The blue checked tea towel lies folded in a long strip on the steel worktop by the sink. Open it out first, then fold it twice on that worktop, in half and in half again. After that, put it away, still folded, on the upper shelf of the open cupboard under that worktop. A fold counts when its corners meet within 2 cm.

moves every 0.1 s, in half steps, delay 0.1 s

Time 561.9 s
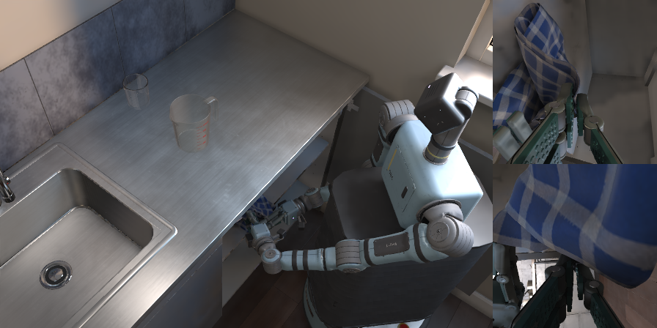C551 R529885485415514450512599506002e628844520 L517863485472531591490405529002e588822426

R503514489498494501500
R502510493500496500500
hold
hold
hold
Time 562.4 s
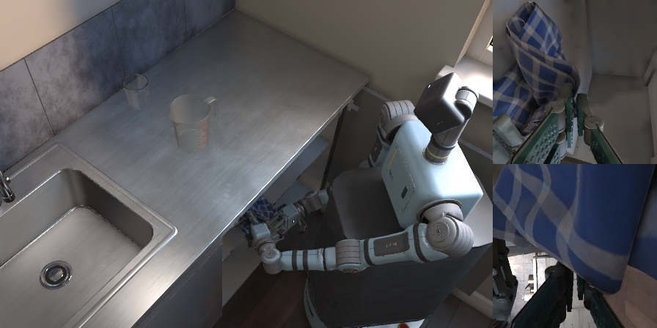C551 R529888483416512447510599506002e625844519 L517863485472531591490405529002e588822426

hold
R500504500500500500513
R500508500500500500532
R500510500
R502508499500500500534
R506510500
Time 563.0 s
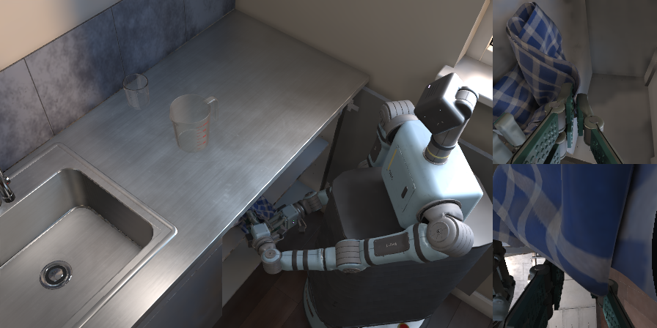C551 R529889483416512447510599507034e623844519 L517863485472531591490405529002e588822426

R511512501500500500508
R518512505501498497500
R525508507503494495500
R528508508503492495500
R528506510503492497500
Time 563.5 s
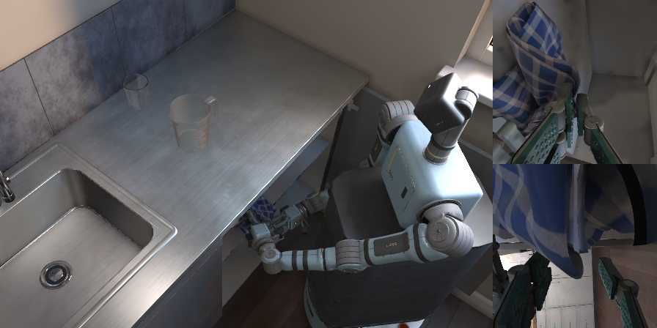C551 R533892484418514445512599508056e625844520 L517863485472531591490405529002e588822426

R536504516503492497500
R542498520501494497500
R530498514
hold
R500500500
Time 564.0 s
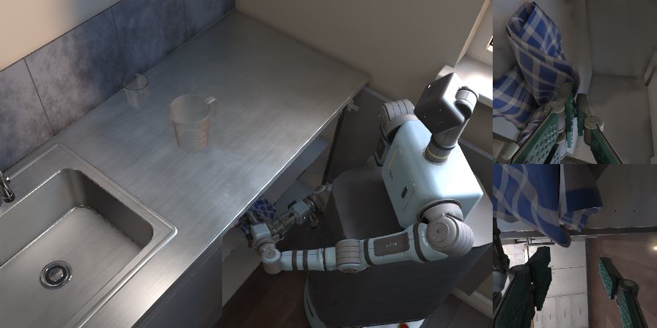C551 R542892488421518441514598511056e633843525 L517863485472531591490405529002e588822426

R500500500
R503504501502500499490
R503526501503500497500
R503550503505500494500
R499562504506500492500
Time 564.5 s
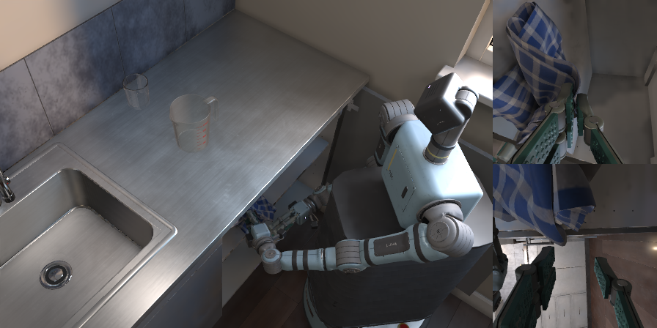C551 R542895488421519441515598511046e632843525 L517863485472531591490405529002e588822426

R494558506506500492500
R493534504
R497512503
hold
hold
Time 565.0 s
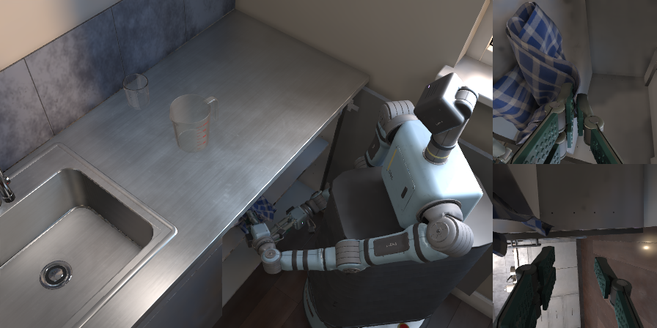C551 R541905489422523442519597514046e621843523 L517863485472531591490405529002e588822426

R494488495500502500511
R487474492499506503500
R482466491497508505500
R483464493495508506500
R478458496494510508500
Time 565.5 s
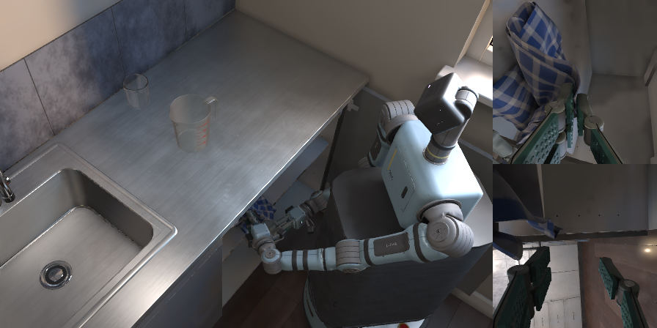C551 R539901488420522444518597513057e625844522 L517863485472531591490405529002e588822426

R471458501494512508500
R458470505496512508500
R448486508498510507500
R457496509499506503500
R473496508498504501488
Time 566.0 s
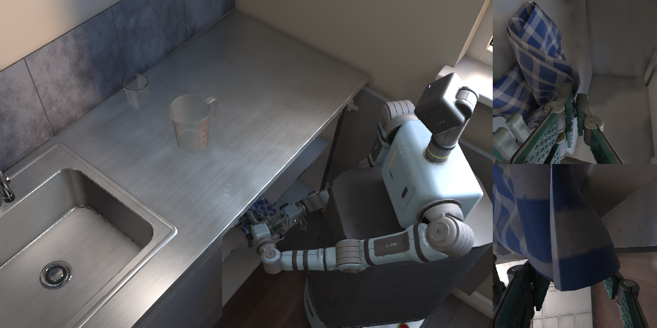C551 R529893489414515451513599508057e623844520 L517863485472531591490405529002e588822426

R489490506499502503500
R501482502499500503473
R508478498499494503500
R511478494501488502490
R512480490499486503500
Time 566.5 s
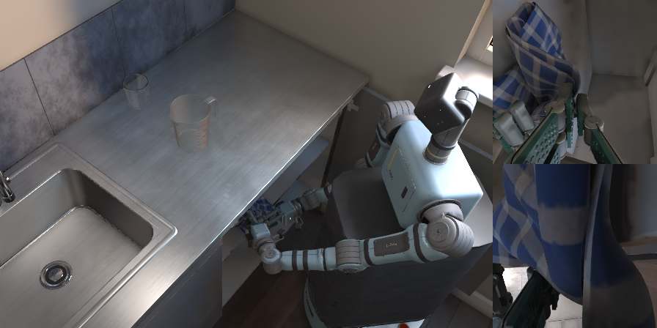C551 R527890489414513451511599507030e622844521 L517863485472531591490405529002e588822426

R513484488497486503500
R510490491
hold
hold
hold
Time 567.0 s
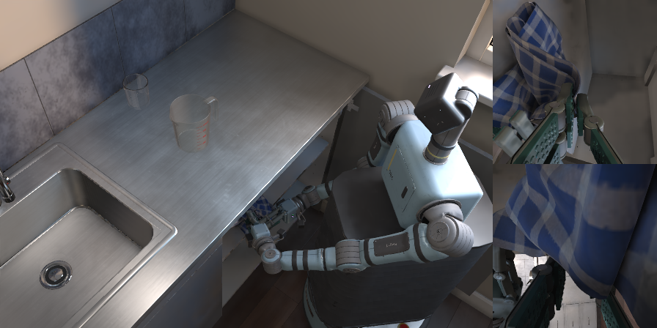C551 R529887487418512444510599506022e624843523 L517863485472531591490405529002e588822426

hold
hold
R489498487501496502500
R477498474499494503500
R471496467498492501500
R473496469500492500500
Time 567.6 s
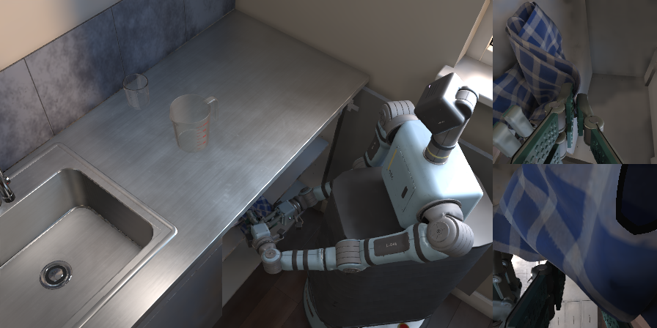C551 R526887484420510441508600506022e620843522 L517863485472531591490405529002e588822426

R481498479
hold
hold
hold
hold
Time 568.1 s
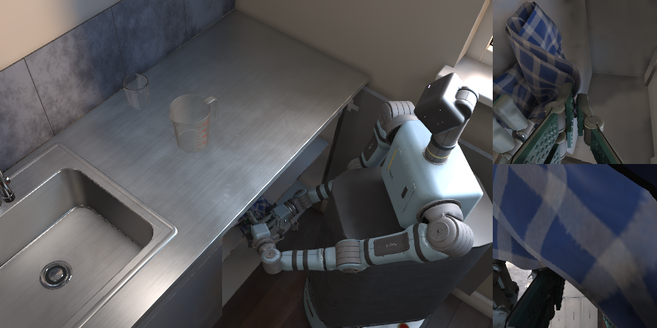C551 R523886480421510439508600506022e615843520 L517863485472531591490405529002e588822426

hold
R493498490501496497500
R485494480503492495500
R481490474505490494500
R482488476503490497500
R489492487501494497500
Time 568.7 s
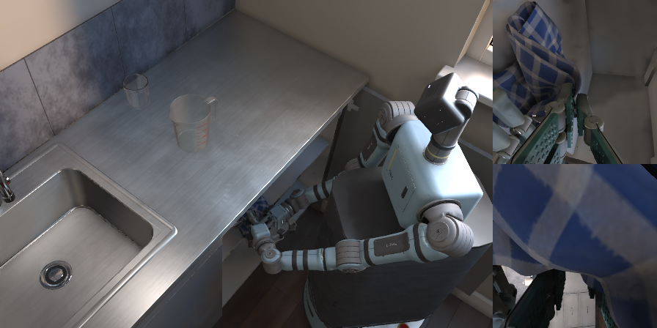C551 R520885477424513436510599508022e612842519 L517863485472531591490405529002e588822426

hold
R500500500
hold
hold
hold
R500500500500500500489
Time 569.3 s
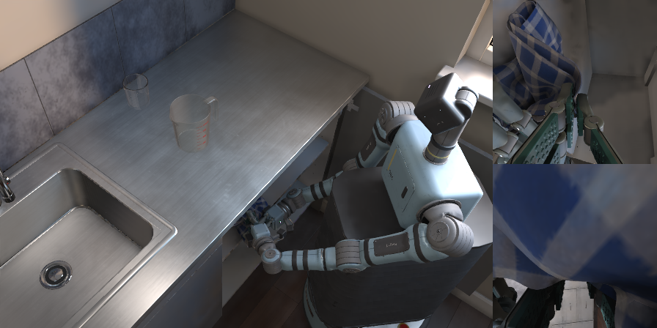C551 R519884475426514434511599509022e610842518 L517863485472531591490405529002e588822426

R497504499
R497506497500500500478
R497508497
R497508499
R500506500
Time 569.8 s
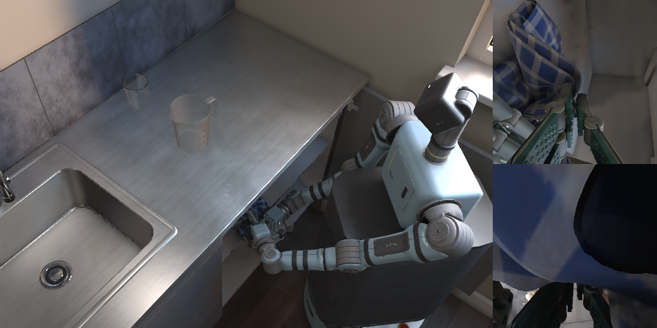C551 R518886475426514434511599509001e609842518 L517863485472531591490405529002e588822426

R502504499
hold
hold
hold
R515494487500490500500
R530488474500482500500
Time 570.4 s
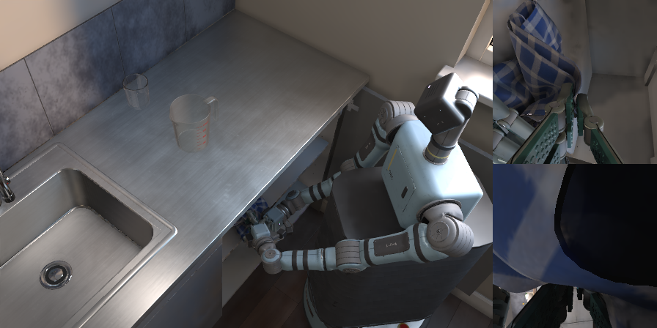C551 R518886475426514434511599509001e608841517 L517863485472531591490405529002e588822426

R537484471500478500500
R539484477501478502500
R538488482499480503500
R533492483498484501500
R520496490
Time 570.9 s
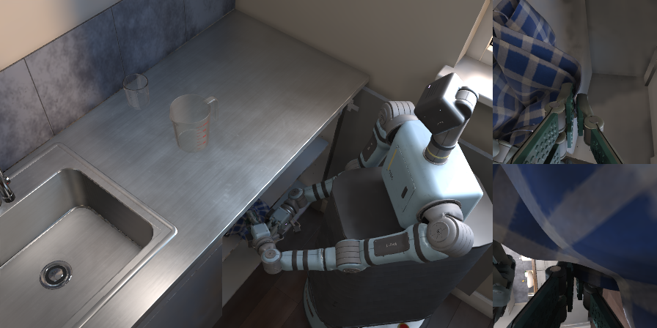C551 R527883469438515423509599512001e613842518 L517863485472531591490405529002e588822426

R507498496
R502500499500498500500
hold
R500500500
hold
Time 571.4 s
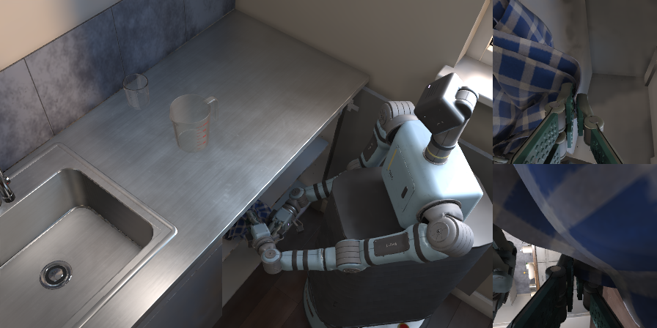C551 R530883467442514420508599512001e614843518 L517863485472531591490405529002e588822426

R500504500
R499522504503502497500
R497540509508504493500
R490550516513504489500
R486548517515504489513
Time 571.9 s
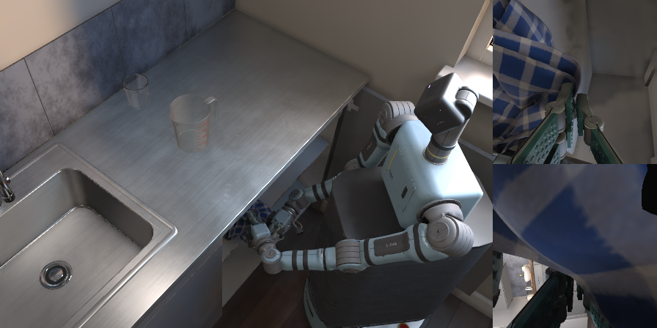C551 R529888469441518422511598515001e612842518 L517863485472531591490405529002e588822426

R489534512510504493500
R497518505505502496524
R506508498
R517506495501500497510
R539502492503498497500
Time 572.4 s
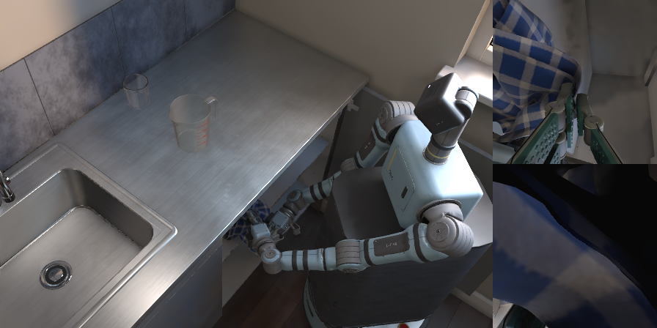C551 R528895470440525424516597520030e608841518 L517863485472531591490405529002e588822426

R557494495507498496505
R556484512510502493500
R547472529512508490500
R539466538512510490500
R535462539510512491521
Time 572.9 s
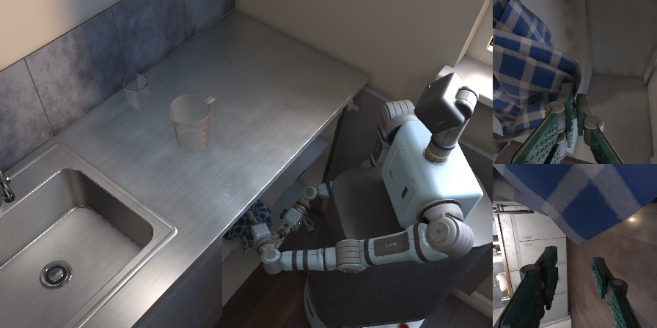C551 R541891473440536428523593528040e627844520 L517863485472531591491405529002e588822426

R523458535505516488500
R510456532502520485500
R504456532502520485500
R504454532502522485500
R505452534499522484500
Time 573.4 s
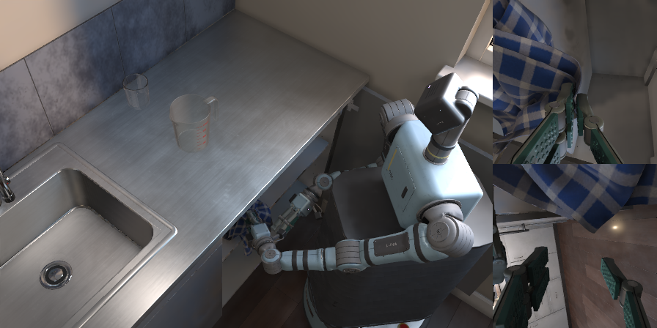C551 R546880483436548440540587528061e641842524 L517863485472531591490405529002e588822426

R503454535499524484530
R491458532495526485500
R482462529489526487500
R477462528486528488500
R477462528486528490500
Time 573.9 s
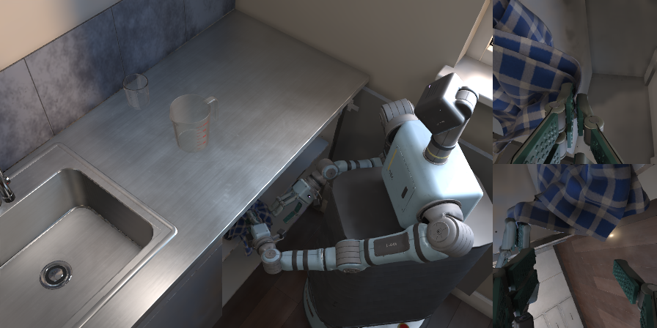C551 R544869492432555452557581513091e643841528 L517863485472531591490405529002e588822426

R477462528486528490500
R477462528488528487500
R479464528488528487500
R477464528486530490520
R473474527486528494500
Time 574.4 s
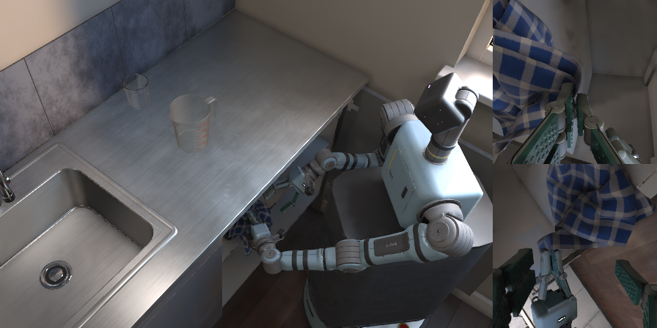C551 R539859499427558463566574487091e638842532 L517863485472531591490405529002e588822426

R470486524484526497500
R470492524482526497500
R469492527481526500500
R469494527481526500500
R469492527481528500500
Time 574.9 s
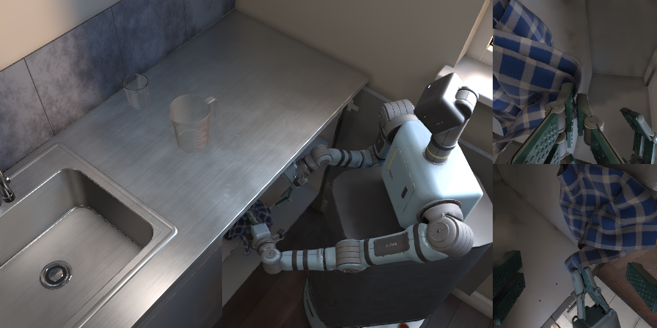C551 R531856506422555471562567460111e632842535 L517863485472531591490405529002e588822426

R469492527480528498500
R472494524483526499500
R482496516490516501500
R494498506
R500498500500502500500
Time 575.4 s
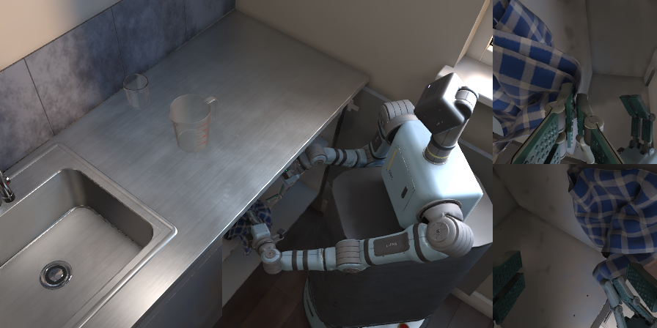C551 R524854511418553479553560440111e628842536 L517863485472531591490405529002e588822426

hold
R500500500
hold
hold
R485520505512494498460 L503506497
R469542510525488494460 L505514494
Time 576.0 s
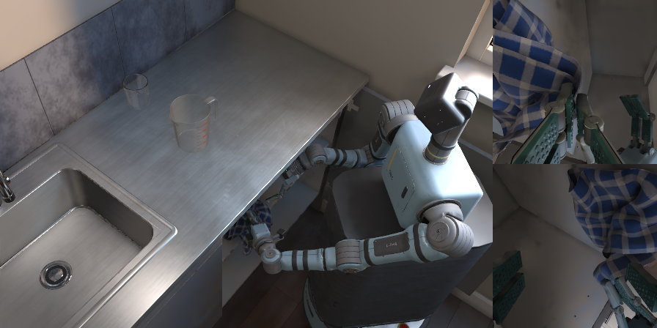C551 R524854511418553480553560440111e628842536 L517863485472531591490405529002e588822426

R464552513531486492460 L506518494498500501500
R464552513532486494460 L506516494
R464552513530486495460 L506514494
R464552513532486494460 L506514494
R464550513532486494460 L506516494497502499500
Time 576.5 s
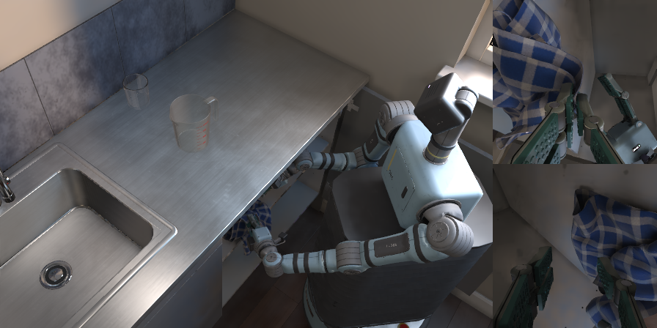C551 R515867514423561484562569463042e618842532 L518867484471531591491405530002e588822425

R468548512529486493475 L506516494
R482538508518492496500
R495526504508498498500
R500520500 L502500499
R500520500
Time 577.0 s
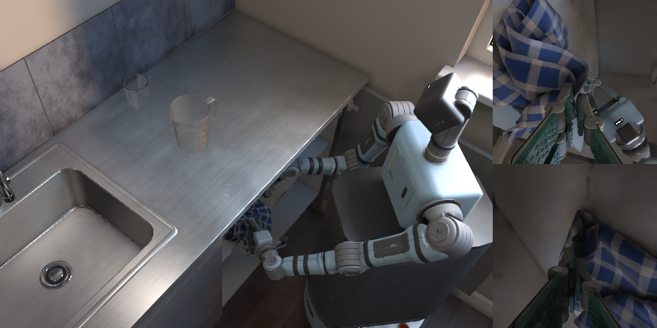C551 R509878517426567490567572483000e611841529 L519869483472533590491405531002e588822424

R500520500
R500518500
R500512500
hold
hold
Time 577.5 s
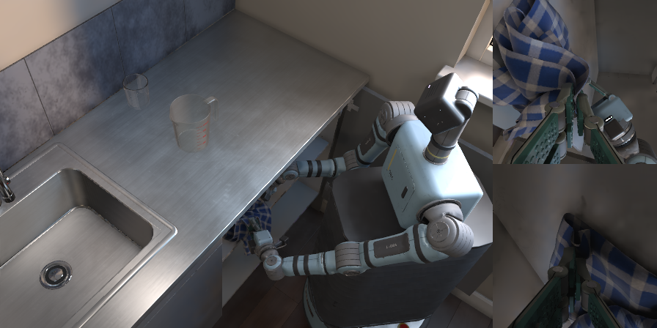C551 R509883517426567490568572483000e611841528 L519869483472533590491405531002e588822424

hold
R499502498
hold
R502502499
R502502499
R500504500
R499504503
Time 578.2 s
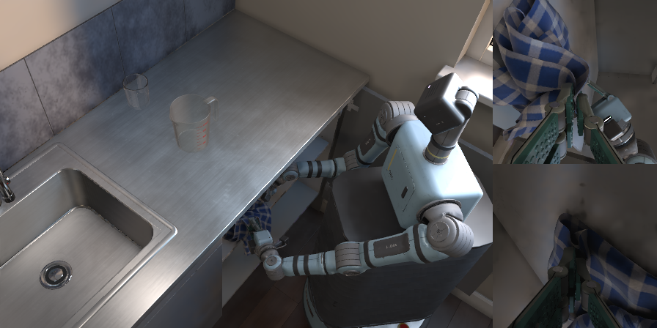C551 R509883516427567490568572483000e611841528 L519869483472533590491405531002e588822424

R498502513
R497502524500502500500
R494502529500504500500
R494504529500504500500
R494504529500504500500
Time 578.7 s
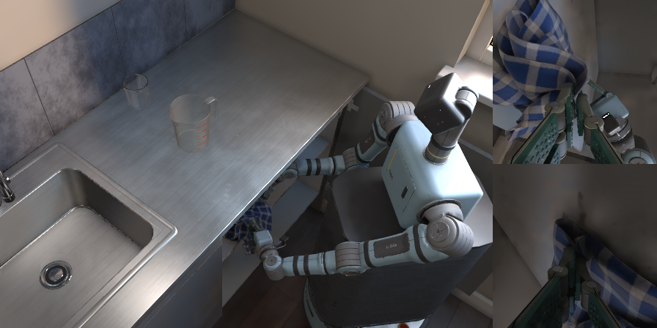C551 R508884521426567491567572482000e610841531 L519869483472533590491405531002e588822424

R495502531501504502500
R495502531500504500500
R497502530500504500500
R496502528502504499500
R495502531502504499500
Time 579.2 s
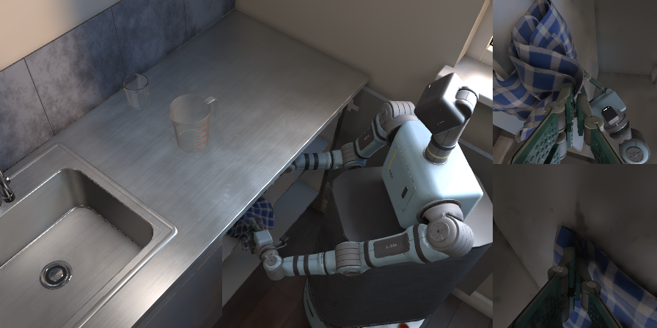C551 R507885528426567493567572480000e609839536 L519869483472533590491405531002e588822424

R495502531500504500500
R495502531500504500500
R495502531500504500500
R496502528500504500500
R495502531502504499500
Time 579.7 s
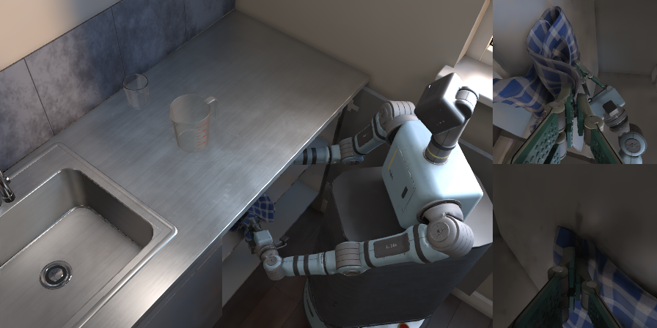C551 R505885536426567495566572478000e608838540 L520869483472533590491405531002e588822424

R496504527502504499500
R497502518
R499502509
hold
hold
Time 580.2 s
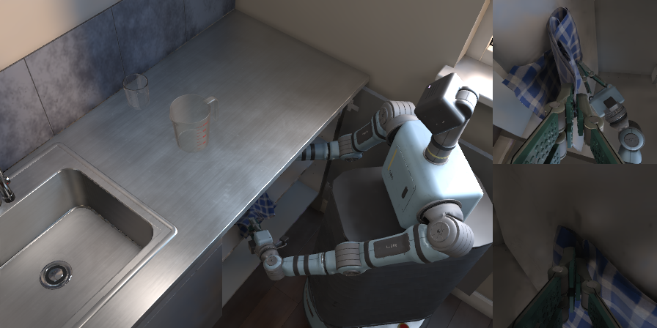C551 R505885542426567498565572477000e607837543 L520869483472533590491405531002e588822424

hold
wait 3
R501484497496504499520
R504468492492506501500
R503458491490506501500
R507456487489506504540
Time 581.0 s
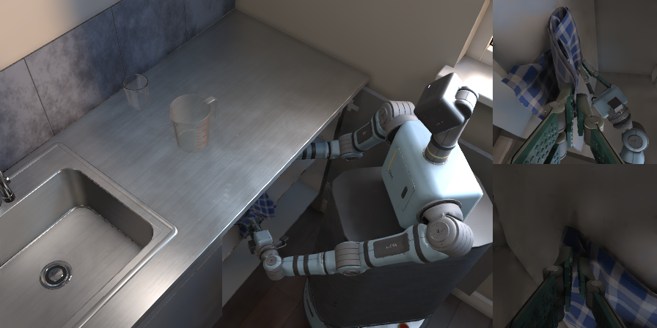C551 R505882541426567498565571473013e608837544 L519869483473533590491405531002e588822424

R515454474485506505540
R527450458478506505540
R532448450475506506540
R532446448473506507540
R532446448473506508526
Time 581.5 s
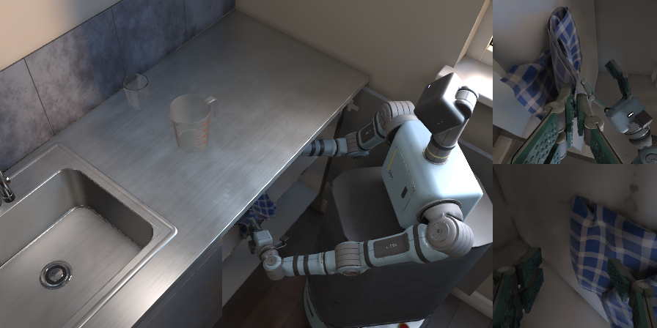C551 R510870534423563493560568458084e614837546 L520869483473532591491405531002e588822424

R534446447473506508500
R534446447475506506500
R531448451477506505500
R518468469485504505500
R507488487492500502500
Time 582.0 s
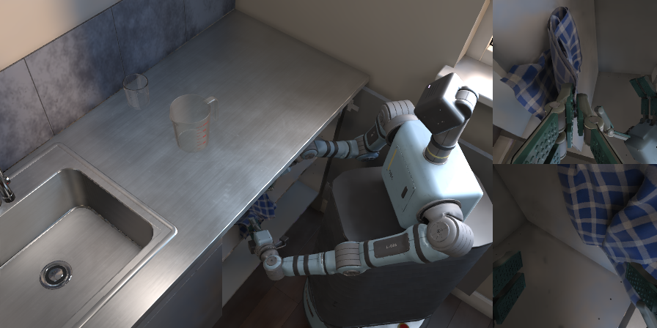C551 R519856521419556485553561440110e622839544 L519869483472533590491405531002e588822424

hold
hold
hold
hold
hold
R489498491499494503500 L505500494
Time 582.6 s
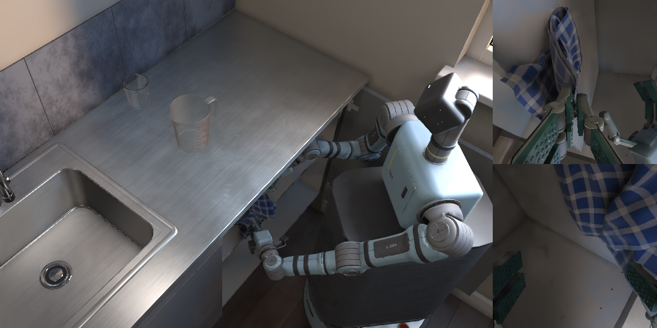C551 R520854519418555483552559438110e623839544 L519869483472533590491405531002e588822424

R476498483497488503500 L507500487
R472498479495486504500 L507500483501502502500
R472496477495486504500 L509498482
R472494477495484506500 L510498484502502499500
R475494481497486505500 L510498484502502499500
